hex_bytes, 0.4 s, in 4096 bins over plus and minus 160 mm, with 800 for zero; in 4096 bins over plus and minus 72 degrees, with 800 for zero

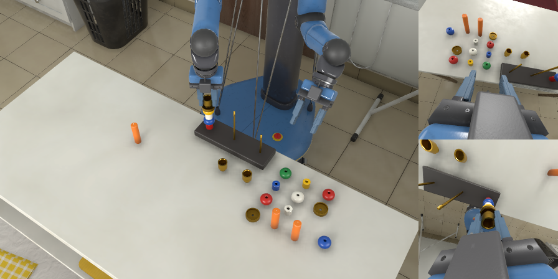R -48 1065 1003, 0 100 -1, -100 0 8, 29. L 229 1068 899, -40 70 -58, -82 0 57, 54. Camera 1217, -3 78 62, 100 4 0

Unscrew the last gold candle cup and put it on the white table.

8008008008067FF432BE08008008008008008006C1
